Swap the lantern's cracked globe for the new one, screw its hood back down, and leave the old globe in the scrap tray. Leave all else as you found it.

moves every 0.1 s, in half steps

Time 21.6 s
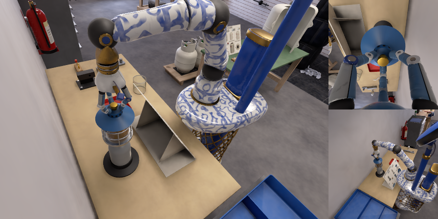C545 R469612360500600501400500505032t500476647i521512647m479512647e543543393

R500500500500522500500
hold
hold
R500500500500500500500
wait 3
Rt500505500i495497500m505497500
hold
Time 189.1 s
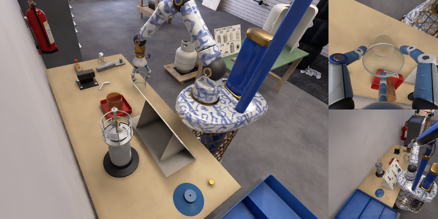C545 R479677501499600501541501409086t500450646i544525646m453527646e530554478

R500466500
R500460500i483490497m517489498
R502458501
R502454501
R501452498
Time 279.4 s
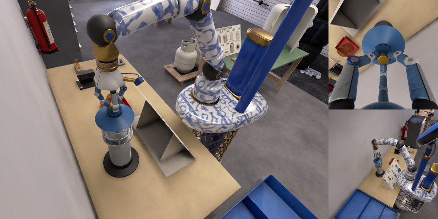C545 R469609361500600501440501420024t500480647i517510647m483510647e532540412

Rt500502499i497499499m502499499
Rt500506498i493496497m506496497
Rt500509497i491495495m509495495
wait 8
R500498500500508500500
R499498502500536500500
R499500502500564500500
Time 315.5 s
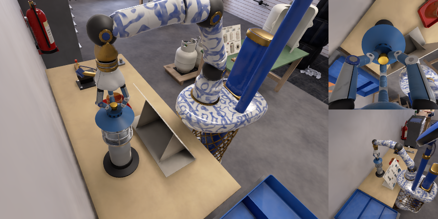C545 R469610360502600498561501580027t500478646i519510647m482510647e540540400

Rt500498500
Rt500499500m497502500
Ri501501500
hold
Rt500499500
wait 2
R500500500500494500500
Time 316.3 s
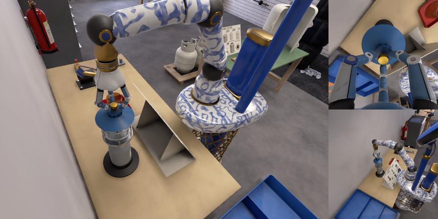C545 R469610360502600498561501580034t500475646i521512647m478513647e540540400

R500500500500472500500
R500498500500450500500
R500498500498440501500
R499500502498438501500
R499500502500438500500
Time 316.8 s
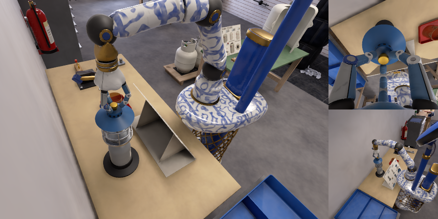C545 R469610360502600498522502598034t500475646i521512647m478513647e539540402

R500500500500438500500
R500500500498438501500
R499498502498438501500
R500498500500438500500
R500500500500438500500
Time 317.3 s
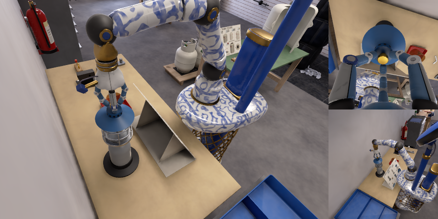C545 R469610360503600499464502593034t500475646i521512647m478513647e537540403

R500500500498438499500
R500500500498440501500
R500500500499440502500
R502500501500438500500
R500498500498438499500
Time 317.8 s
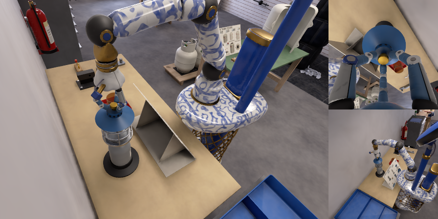C545 R469610360503600499419502558034t500475646i521512647m478513647e536540405

R500498500498438499500
R499500502499438502500
R500500500499438502500
R500500500500440500500
R500500500500440500500
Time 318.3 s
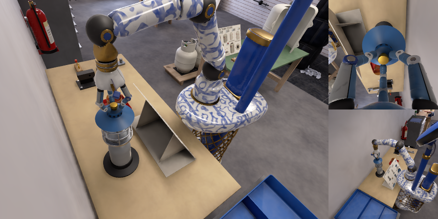C545 R469610361502600500400502504034t500475646i521512647m478513647e535540407

R500500500498438499500
R500498500498438499500
R500500500499438502500
R500500500499438502500
R500500500498438499500
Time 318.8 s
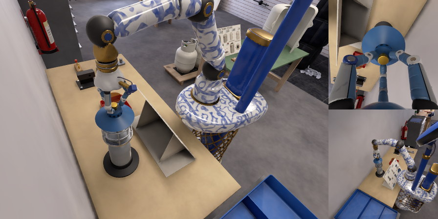C545 R470610360501600500414501448034t500475646i521512647m478513647e534540409

R499500502500440500500
R500500500500446500500
R501498498500466500500
hold
hold
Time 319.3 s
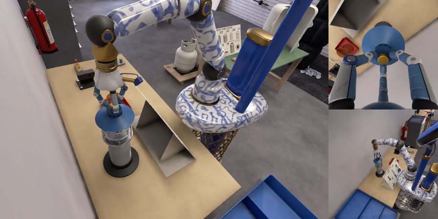C545 R469610361501600500440501420034t500475646i521512647m478513647e532540410

hold
hold
R499500502
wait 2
Ri499500500m502499499
Rt500504500i495497500m505497499
hold
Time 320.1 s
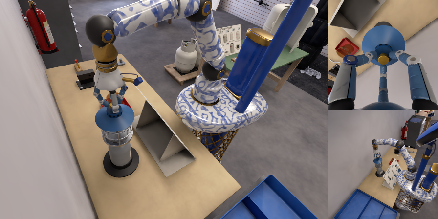C545 R469610361501600500439501420032t500476646i520512647m480512647e532540410

Rt500504500m504497500
Rt500504500i499499499m504498500
Rt500504500i500500499m504498500
Rt500500501i499499499m501500500
Rt500502499i494496498m504497498
Rt500505497i490494496m508495496
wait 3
Rt500505498i491495496
Rm508496496
hold
Rt500506498
Ri490495496m508495496
hold
Rt500506497i490494495
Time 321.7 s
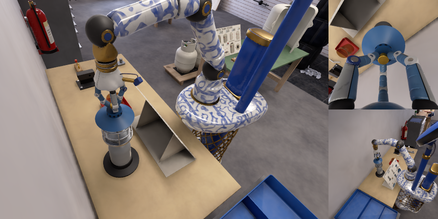C545 R469610361501600500439501420022t500481646i517510646m484509646e532540410

R502500501500508500500m509495495
R502500501500536500500i489494495
R500500500500564500500t500507497
R500498500501578498500m510494495
R501498502501580498500
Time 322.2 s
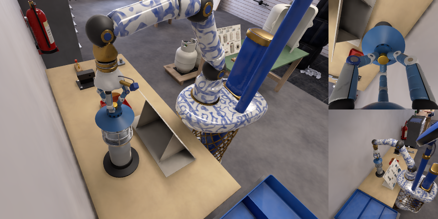C545 R469610361502600500413502451022t500481646i517509646m485509646e533540409

R501500502502580501500
R502500501502580501500i488494495
R502498501501580498500
R500498500501580498500
R500500500502580499500
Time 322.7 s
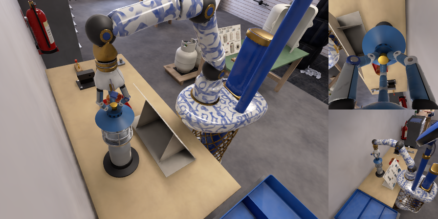C545 R469610361503600499401503516021t500481646i517509646m485509646e535540406

R502500501502580501500
R502500501502578501500
R500498500501578498500
R500498500501580498500
R500500500502580499500
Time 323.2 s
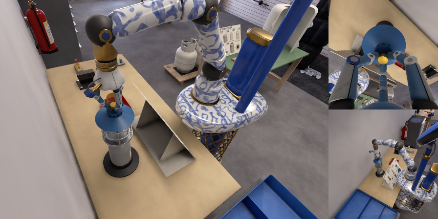C545 R469610360503600498444503583021t500480646i516509646m484509646e537540404

R502500501502580499500
R500500500502580501500
R500500500500580500500
R501500498501580498500
R501500498501580498500
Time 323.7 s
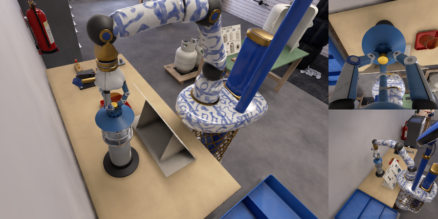C545 R469610360502600498516502599021t500481646i516509646m484509646e539540402

R500500500502578499500
R500500500502572501500i488496495m509492495
R500500500500544500500
hold
hold
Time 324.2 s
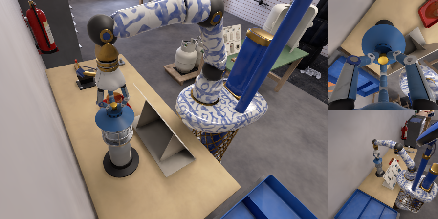C545 R469610361501600497560501580021t500481646i517508646m485510646e540540400

Ri488497495
Rt500503499i494499498m504496498
Rt500499500i500500501m500501500
Ri501500500m499501500
Rt500498500i501501500m498501500
Rt500498500i502501500
Rt500497500i503502500m497501500
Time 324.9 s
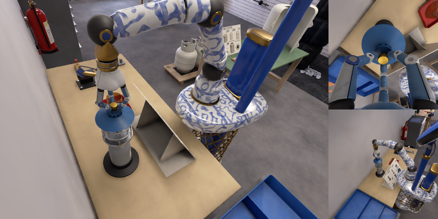C545 R469610361502600497560501580027t500478646i519509647m483511647e540540400

hold
Ri502502500m497501500
hold
Rt500499500i501502500m498500500
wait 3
R500500500500494500500
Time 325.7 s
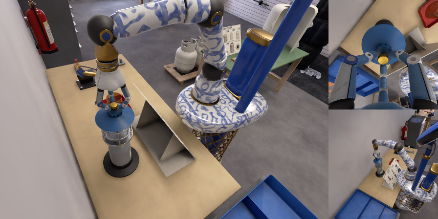C545 R469610360502600497560501580033t500475646i522512647m479512647e540540400

R500500500500472500500
R500500500499450502500
R500498500498440501500
R499498502498438499500
R498500501500438500500
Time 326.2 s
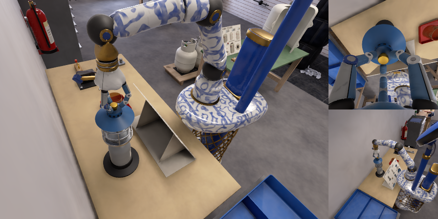C545 R469610360502600497521502598034t500475646i522512647m479512647e539540402

R498500499499438502500
R501498498498438501500
R502498501498438499500
R499500502500440500500
R498500499500440500500
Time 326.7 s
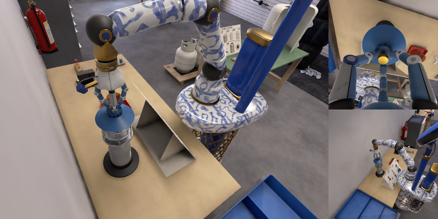C545 R469610360503600498464503593034t500475646i522512647m479512647e537540403

R500500500498438501500
R499500502498438501500
R499500502500438500500
R501500498500438500500
R500500500500438500500
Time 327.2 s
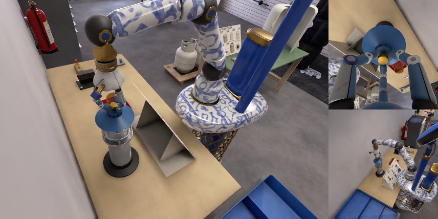C545 R469611360503600499419503558034t500475646i522512647m479512647e536540405

R500498500498438501500
R500500500498440501500
R500500500500440500500
R500500500500438500500
R500500500500438500500
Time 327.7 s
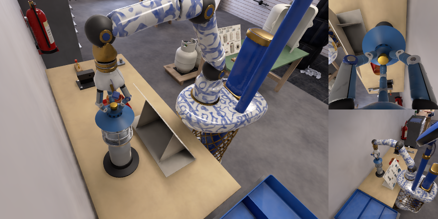C545 R469610360503600500400503504034t500475646i522512647m479512647e534540407

R501500502499438502500
R499500502498438501500
R500498500498438499500
R500498500500440500500
R500500500500440500500
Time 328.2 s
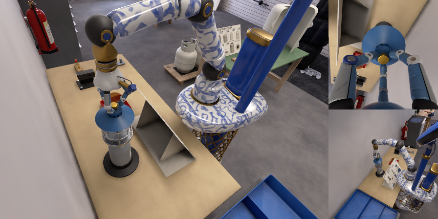C545 R469610361502600500414502449034t500475646i522512647m479512647e533540409

R502500501500438500500
R500500500500444500500
R500500500498466499500
R500500500
hold
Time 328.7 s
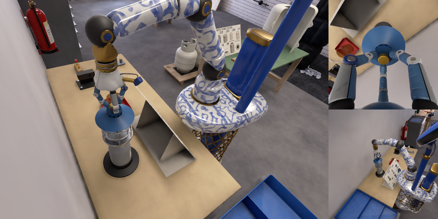C545 R469610361502600500440501420034t500475646i522512647m479512647e532540410

hold
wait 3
Rt500503500i496498499m503498500
Rt500504500i495497499m504497500
Rt500504500i495497500m504497500
Rt500504500i496498500m505497500
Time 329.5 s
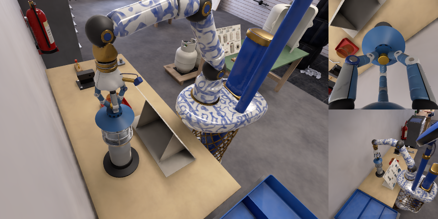C545 R469610361502600500440501420025t500479646i518510647m482510647e532540410

Rt500504500i500501500m505498500
Rt500504501i501501500m501500500
Rt500501499i496498498m504498498
Rt500504498i491495497m508495496
Rt500505497i490494496m509495495
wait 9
R500498500500508500500
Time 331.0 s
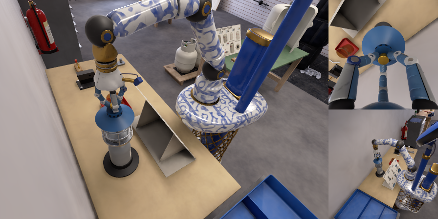C545 R469610361502600500439501421022t500481646i517509647m484509646e532540410

R500498500502536501500
R500500500502564501500
R502500501502578501500
R500500500500580500500i490499497m506492497
R500500500501580498500i489502497m505490497
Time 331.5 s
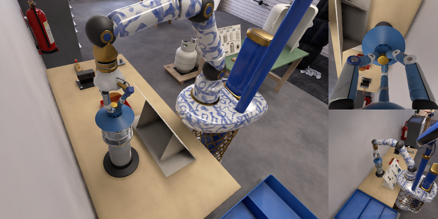C545 R469610360502600500404502471022t500481646i518506646m486513646e534540408

R501498502501580498500i489503497m504488497
R499500502502580501500
R499500502502580501500t500506497i488502496m505487495
R500500500501580498500t500507496i488500495m507488494
R501500498501580498500t500506497i489499496m506490495
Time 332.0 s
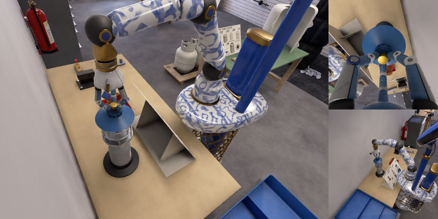C545 R469610360503600499410503544021t500480646i515510646m485509646e535540406

R501500498502580499500i491499497m505492496
R500500500500482500500t500506498i493498497
Ri492498497
R499500502i494496497m508494496
hold
Ri496494498m509497497
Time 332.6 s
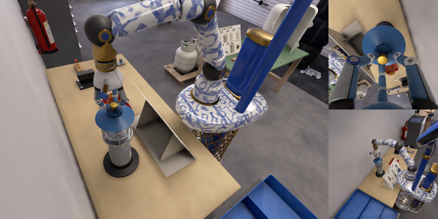C545 R469610360503600499410503543022t500480646i514511646m482506646e535540405

Rt500504499i497496499m506498498
Rt500501499i499499499m502499499
R500500500t500499500i500501500m499500500
Rt500499500i501501500m498500500
Rt500498500i501501500m498501500
Rt500497500i502501500m498501500
Rt500497500i503502500m497502500
Rt500499500i503501500m497502500
Rt500499500i503500500m499503500
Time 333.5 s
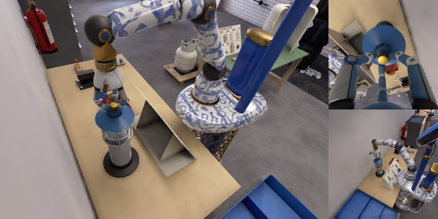C545 R469610360503600499410503543031t500476646i518514646m478509647e535540405

Ri503499500m500503500
Rm500503500
Rm500502500
Ri501500500
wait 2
R500500500500494500500
R500500500500472500500
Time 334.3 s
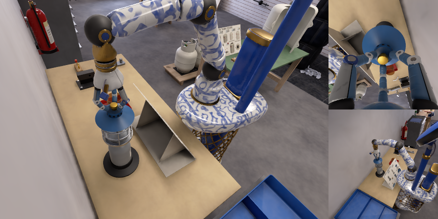C545 R469610360503600499408503539033t500476646i521513646m478512647e535540405

R500500500500450500500
R500498500499438502500
R499498502498438501500
R501500502498438499500
R499500502500444500500
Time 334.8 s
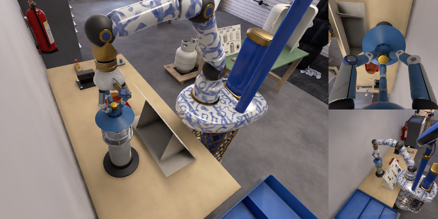C545 R469610361503600500401503484033t500475646i521513646m478512647e534540407

R500500500500466500500
hold
hold
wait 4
Rt500503500i497498500m503499500
Rt500504500i496497500m505498500
